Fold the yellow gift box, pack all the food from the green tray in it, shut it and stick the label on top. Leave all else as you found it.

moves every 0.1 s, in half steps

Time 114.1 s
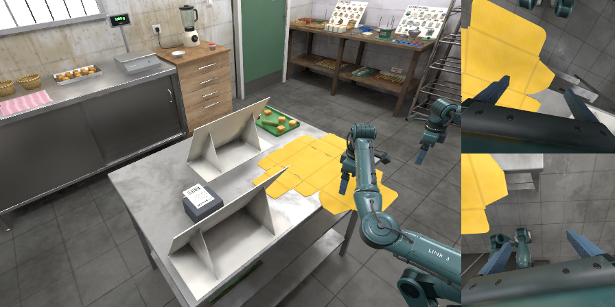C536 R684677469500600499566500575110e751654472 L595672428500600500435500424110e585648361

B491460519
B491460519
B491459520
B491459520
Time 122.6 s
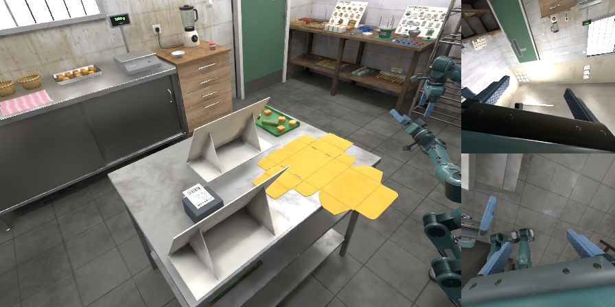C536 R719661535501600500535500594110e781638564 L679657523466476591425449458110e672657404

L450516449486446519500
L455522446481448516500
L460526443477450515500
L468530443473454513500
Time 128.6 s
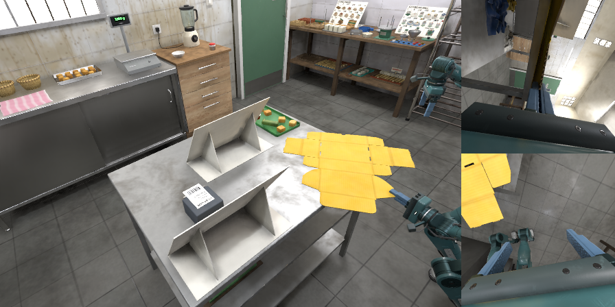C536 R719661535501600500535500594110e781638564 L646700443452500588501400500002e678651339

L449500498500528500500
L445500504500528500500
L444500509500530500500e478492533
L440500515500530500500e475498545
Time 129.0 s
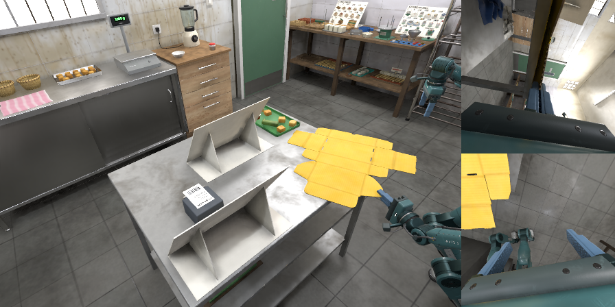C536 R719661535501600500535500594110e781638564 L633700444474500596501400500002e675648343

L437500518501528498500e474506557
L437500524501528498500e475516570
L437500526500528500500e475524584
L443502526500524500500
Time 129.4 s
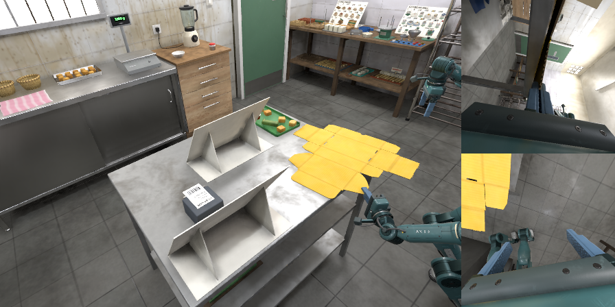C536 R719662535501600500535500594110e781638564 L620700449497500600501400500002e669650358

L449500526500518500500
L461498520500514500500
L473500515500510500500
L485500508
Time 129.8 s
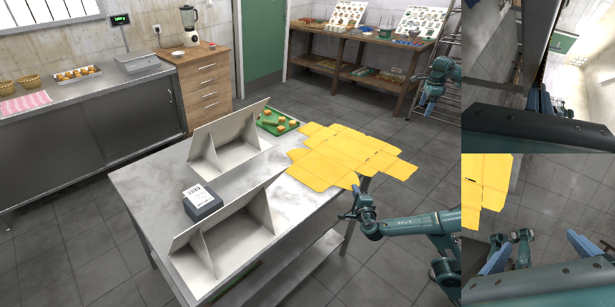C536 R719661535501600500535500594110e781638564 L613700453508500600500400500002e668658376

hold
hold
hold
L499502489
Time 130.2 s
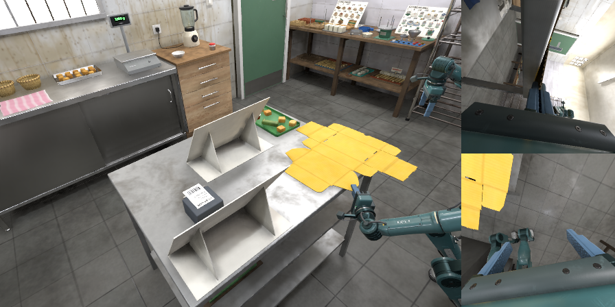C536 R719661535501600500535500594110e781638564 L613700453507500600500400500002e668658377

L501506480500500500522
hold
L502502494
hold
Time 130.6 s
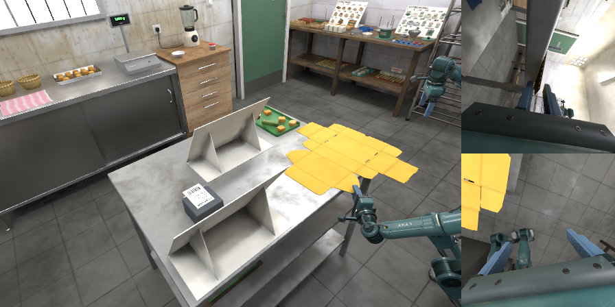C536 R719661535501600500535500594110e781638564 L613701450507500600500400500024e668658375

hold
hold
R499502498500500500460 L501500496500500500506
R492506485501500504460 L513500477
R485510471502500507460e491494502 L529498456500500500535
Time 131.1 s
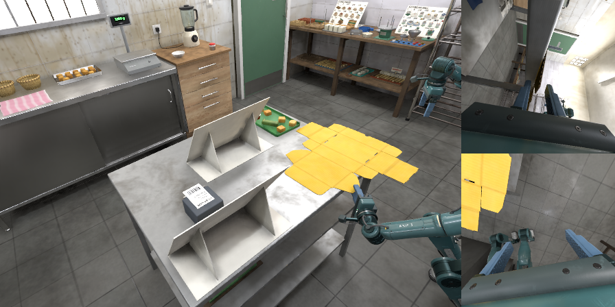C536 R719662534499600500535500594101e780639564 L614701449507500600500400500030e668657373

R481512464504500509460e487496501 L536490445498502508500
R481512462504500509460e480500499 L535482449495502517500e507462421
R481514464502498509467e480498499 L525470461489504532500e512458425
R481512464504498509500e480494499 L518462472485506546500e514450433
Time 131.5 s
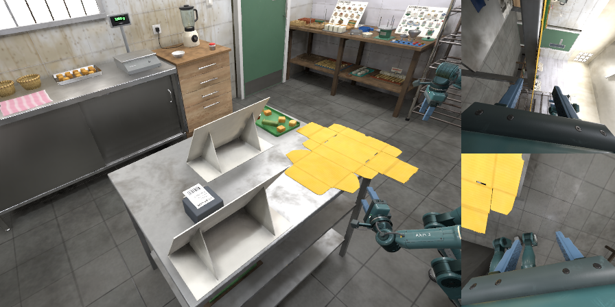C536 R715664527494600502535500594070e777638564 L621698439507504600509400503060e669649355

R481510464504500509500e474496497 L514454479483506553500
R481512464502500509500 L512456480481506553508
R481514464502500509500 L506458479482506551500
R481514464504500509500 L499462475482504551540
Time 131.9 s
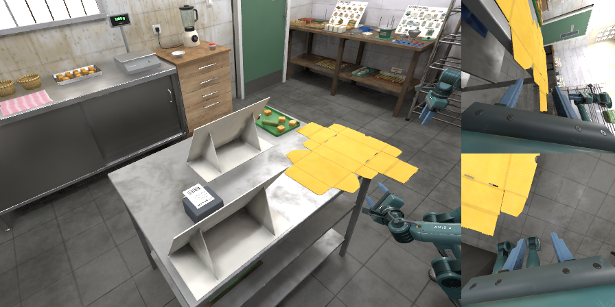C536 R711667518486599505534500594050e771638564 L624688434507521597550415515060e673636344

R481512464504500509500 L488468474484504552540
R481512464504498509500 L481474472484506552540
R480512466504498509500 L474480472482506551540
R481512464502500509500 L469480471482506551540e514484481
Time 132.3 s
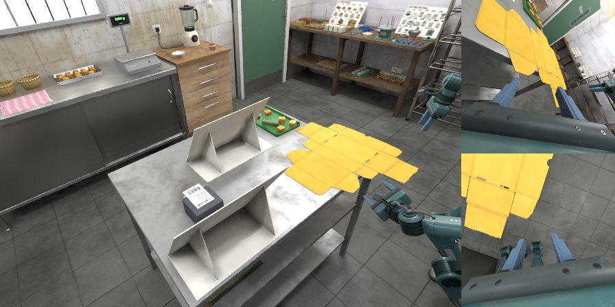C536 R707670511480598508533500594050e763641562 L620682428499535594579443523079e676630338

R481512464502500509500e463504490 L467480470482506551500e514490481
R481512464504500509500e465494490 L465480470483504553500e513488483
R481510464504500509500e465488490 L465480470483504553500
R483512464504500509500e464496488 L465480470482504551500
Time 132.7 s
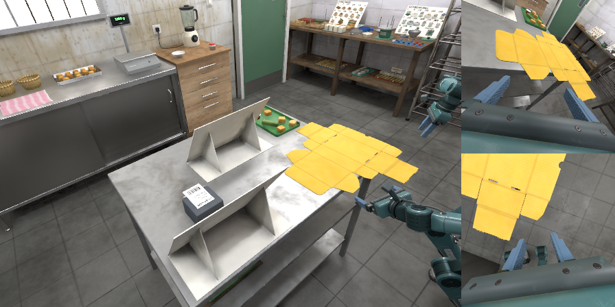C536 R703673503473596510534500594050e755640560 L613678421486544589595481524110e679627334

R481512464502498509500e464500486 L465480470482504551500
R481512464502498509500e460508481 L465480470484504552500
R481512464504500509500e456508478 L465478470484506552500
R482512466504500509500e464498482 L466478472483504547500
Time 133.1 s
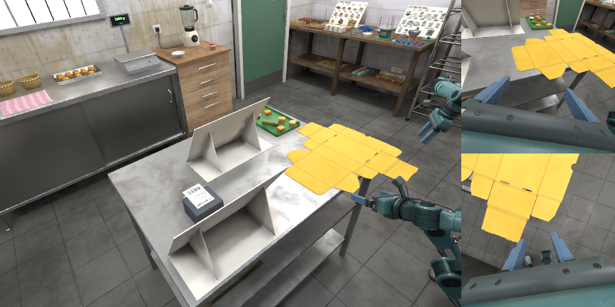C536 R699675495467594512533500594050e746641556 L605673415471548583596521521110e682626331

R489506478e480492490 L479484484490502530500
hold
hold
R500500500
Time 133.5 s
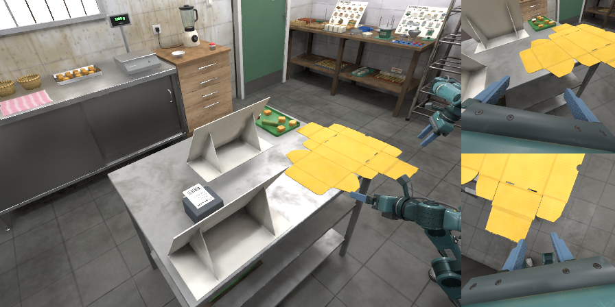C536 R697676492465593512533500594050e743640555 L602671413466547581592535518110e683625330

hold
B500499501
B500497502
L500500500 B501495504
B501493506
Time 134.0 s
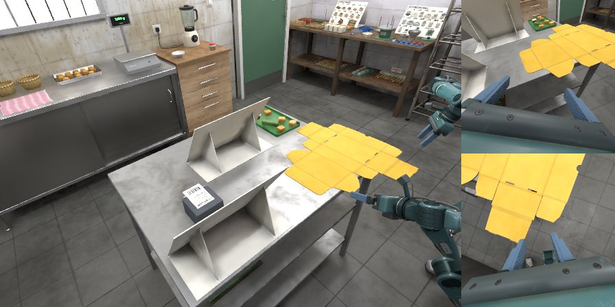C536 R697676493464593512532500595050e743640555 L603671413465547581592535519110e683625330

B501491507
B502489509
B502487510
B502485512
